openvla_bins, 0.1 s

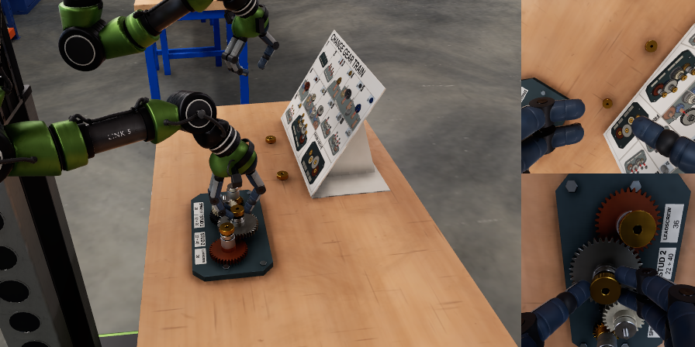R -49 70 1039, 2 84 54, -98 14 -17, 21, tips 0 -23 145, 12 15 147, -12 15 147. L -20 -240 1217, 2 85 53, 80 -34 50, 38, tips 0 28 130, 12 -27 130, -12 -27 131. Base. Camera 698, -2 -85 -53

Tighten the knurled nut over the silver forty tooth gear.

128 128 128 128 153 144 10 128 128 128 128 128 128 128 127 128 128 128 128 128 128 128 75 128 128 128 128 128 128 128 128 128 128 128 128
